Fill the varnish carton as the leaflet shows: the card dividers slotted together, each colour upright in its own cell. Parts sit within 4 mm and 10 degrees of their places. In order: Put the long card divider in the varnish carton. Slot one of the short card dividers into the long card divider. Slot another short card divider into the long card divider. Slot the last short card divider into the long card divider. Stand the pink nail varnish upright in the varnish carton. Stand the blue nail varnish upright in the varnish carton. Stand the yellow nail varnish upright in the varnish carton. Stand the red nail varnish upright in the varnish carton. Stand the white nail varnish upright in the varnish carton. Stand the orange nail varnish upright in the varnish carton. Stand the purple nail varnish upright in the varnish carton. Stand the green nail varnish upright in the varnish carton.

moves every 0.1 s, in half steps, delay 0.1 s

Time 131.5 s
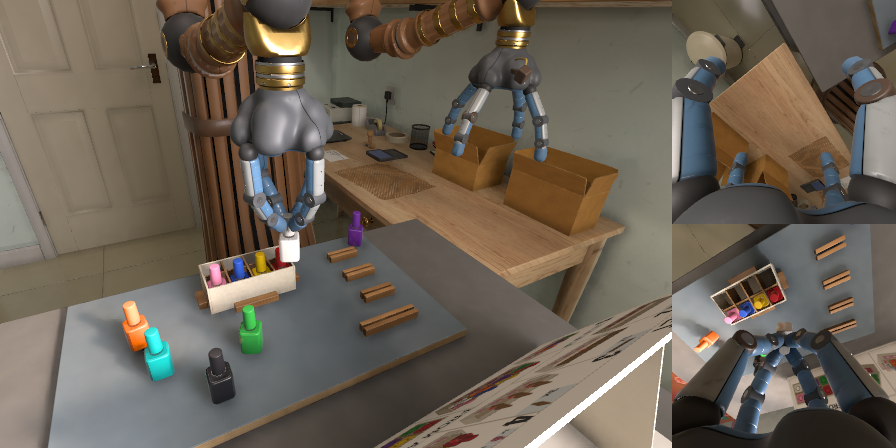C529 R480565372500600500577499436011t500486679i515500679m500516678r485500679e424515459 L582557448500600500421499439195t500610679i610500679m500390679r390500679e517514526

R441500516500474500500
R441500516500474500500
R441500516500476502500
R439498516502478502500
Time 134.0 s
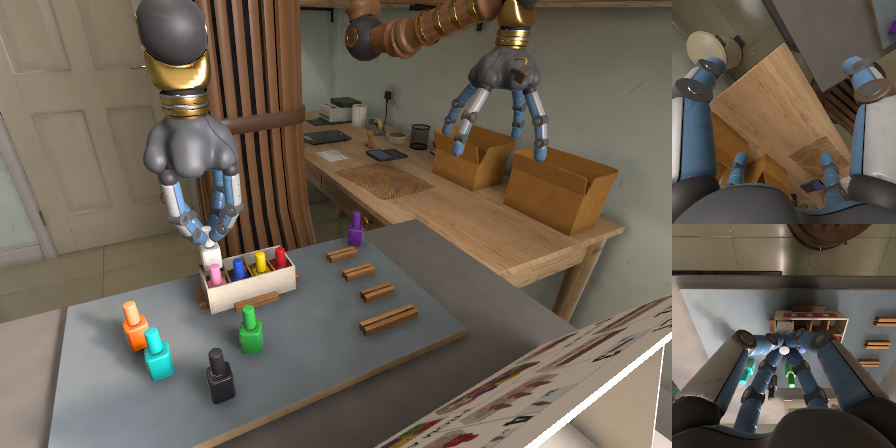C529 R448576380500600500595500470011t500485679i516500679m500516679r485500679e411517477 L582557448500600500421499439195t500610679i610500679m500390679r390500679e517513526

R500506502
R500506502
R498506502
R498506502
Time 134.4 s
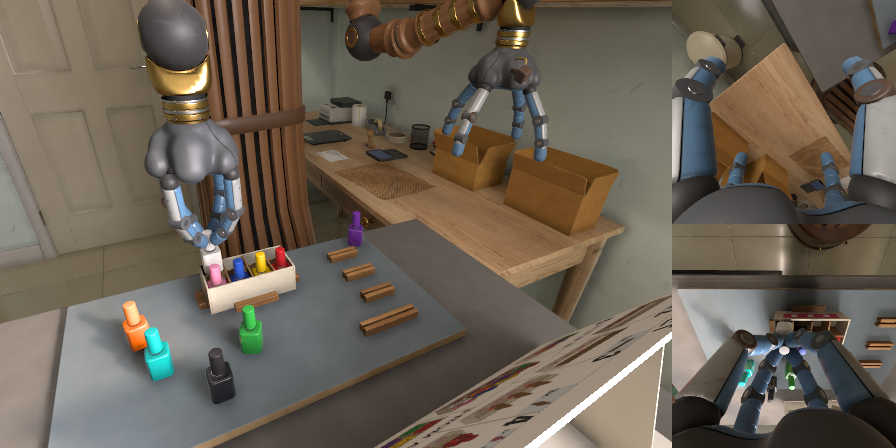C529 R448578379500600500595500470011t500485679i516500679m500516679r485500679e411517477 L582557448500600500421499439195t500610679i610500679m500390679r390500679e517513526

R498508502
R500508502
R500508502
R500508502
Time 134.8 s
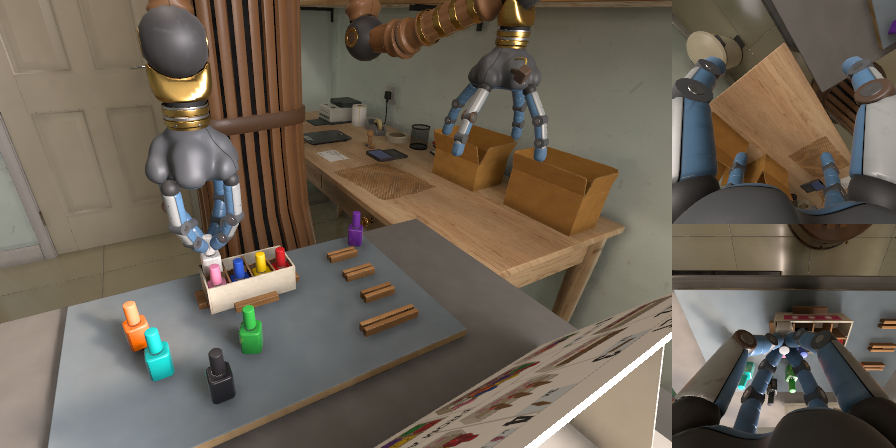C529 R448580379500600500595500470011t500485679i516500679m500516679r485500679e411517477 L582557448500600500421499439195t500610679i610500679m500390679r390500679e517513526

R498510502
R498510504
R498508504
R500508502
